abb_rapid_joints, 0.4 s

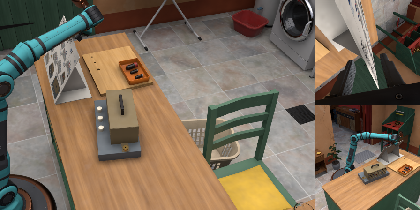R joints -15 9 78 44 95 -46, 669 323 268, -24 65 -72, -83 25 50, 44. Base. Camera -6 -1228 1312, 47 57 -67, 80 -60 5
MoveAbsJ [-15.1,8.8,78.3,43.8,95.5,-46.0], vmax, fine, tool0;
g_MoveTo 43.8;
Set_base [0.0,0.0,0.0];

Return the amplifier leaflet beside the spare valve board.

MoveAbsJ [-13.7,9.4,75.9,43.9,98.1,-46.1], vmax, fine, tool0;
g_MoveTo 47.8;
Set_base [0.1,0.1,0.0];
